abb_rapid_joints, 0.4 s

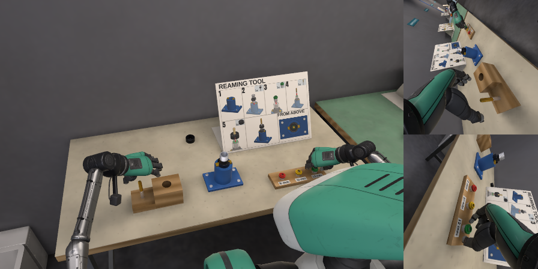R joints 33 59 -21 104 76 -60 -60, 558 -291 36, 45 -17 -88, 32 95 -2, 22, tips 15 21 125, 15 73 126, 6 43 74, -10 40 66, -22 39 60. L joints 48 75 -25 96 107 -70 -79, 536 366 153, 47 7 -88, -15 99 -1, 90, tips 15 6 124, 21 -99 126, 4 -99 125, -13 -100 122, -28 -99 105. Torso joints 230. Base. Camera -154 302 879, 76 -15 -64, -20 -98 0
T_ROB_R: MoveAbsJ [33.5,58.7,-21.1,103.9,76.2,-60.4,-59.8], vmax, fine, tool0;
T_ROB_R: g_MoveTo 22.4;
T_ROB_R: Set_thumb [14.9,20.7,124.7];
T_ROB_R: Set_index [15.0,72.8,125.6];
T_ROB_R: Set_middle [6.3,43.4,74.5];
T_ROB_R: Set_ring [-10.0,40.0,66.2];
T_ROB_R: Set_little [-21.7,39.0,59.9];
T_ROB_L: MoveAbsJ [48.2,75.1,-24.7,96.3,106.9,-69.7,-78.5], vmax, fine, tool0;
T_ROB_L: g_MoveTo 90.0;
T_ROB_L: Set_thumb [14.9,5.6,124.1];
T_ROB_L: Set_index [21.0,-99.4,125.5];
T_ROB_L: Set_middle [4.2,-99.4,125.4];
T_ROB_L: Set_ring [-12.5,-99.7,122.0];
T_ROB_L: Set_little [-27.6,-99.1,105.1];
Set_torso [230.1];
Set_base [0.0,0.0,0.0];

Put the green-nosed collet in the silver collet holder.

T_ROB_R: g_MoveTo 7.4;
T_ROB_R: Set_thumb [15.0,31.5,124.7];
T_ROB_R: Set_index [15.1,62.3,125.7];
T_ROB_R: Set_middle [6.2,43.5,74.5];
T_ROB_R: Set_ring [-10.3,40.0,66.1];
T_ROB_R: Set_little [-21.5,39.0,60.0];
T_ROB_L: g_MoveTo 89.7;
T_ROB_L: Set_thumb [14.9,5.5,124.1];
T_ROB_L: Set_index [20.7,-98.6,125.2];
T_ROB_L: Set_middle [4.2,-99.7,125.2];
T_ROB_L: Set_ring [-12.6,-99.9,122.0];
T_ROB_L: Set_little [-27.5,-99.3,105.0];
Set_base [-0.1,0.0,0.0];
